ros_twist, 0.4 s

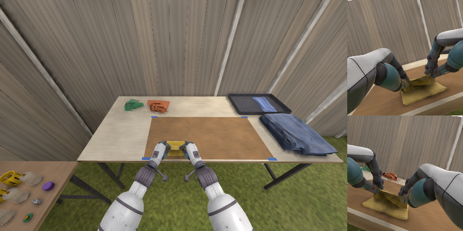R 551 -65 856, 59 37 -71, 77 0 64, 0, tips 21 53 153, 36 64 155, 5 66 155. L 553 33 853, 58 -41 -70, -77 0 -64, 0, tips 17 -53 153, 26 -68 156, 5 -68 155. Base. Head 0 42. Camera 119 0 1550, 74 0 -67, 0 -100 0

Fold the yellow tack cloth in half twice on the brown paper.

right_twist: {linear: {x: 0.069, y: -0.003, z: 0.066}, angular: {x: 0.01, y: 0.38, z: 0.01}}
right_gripper: {position: 0.000}
right_thumb: {thumb_x: 0.000, thumb_y: 0.000, thumb_z: 0.000}
right_index: {index_x: 0.000, index_y: 0.000, index_z: 0.000}
right_middle: {middle_x: 0.000, middle_y: 0.000, middle_z: 0.000}
left_twist: {linear: {x: 0.069, y: -0.001, z: 0.067}, angular: {x: 0.01, y: 0.38, z: 0.01}}
left_gripper: {position: 0.000}
left_thumb: {thumb_x: 0.000, thumb_y: 0.000, thumb_z: 0.000}
left_index: {index_x: 0.000, index_y: 0.000, index_z: 0.000}
left_middle: {middle_x: 0.000, middle_y: 0.000, middle_z: 0.000}
cmd_vel: {linear: {x: 0.000, y: 0.000}, angular: {z: 0.000}}
head: {pan: 0.00, tilt: 0.00}
